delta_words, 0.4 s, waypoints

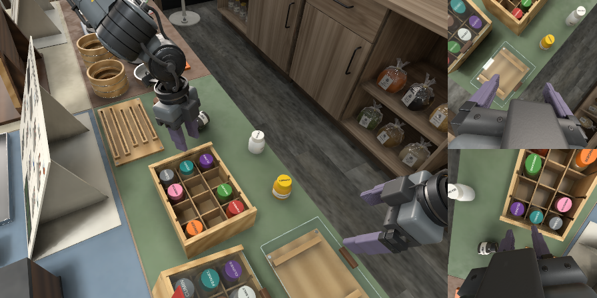R -80 502 447, 14 99 -8, -52 0 -85, 38. L 246 447 215, -36 91 23, 54 0 84, 94. Base. Camera 1415, 1 77 64, 100 -1 0

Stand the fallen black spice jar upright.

R right 3 up 2 away 38 tipnear 3 ccw 26 tipright 9 L right 0 B500500500
